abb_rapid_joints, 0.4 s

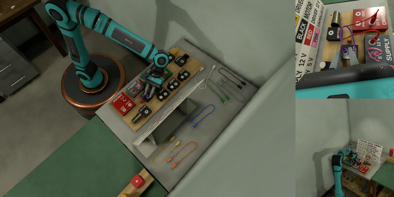R joints -38 6 112 -43 77 -62, 612 238 45, 29 -61 -74, -90 -43 0, 24. Camera 1059 23 1019, -39 18 -90, 55 84 -7
MoveAbsJ [-37.5,6.1,112.5,-42.8,76.8,-61.6], vmax, fine, tool0;
g_MoveTo 23.8;

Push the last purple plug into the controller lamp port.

MoveAbsJ [-38.0,5.8,111.7,-42.5,77.8,-62.1], vmax, fine, tool0;
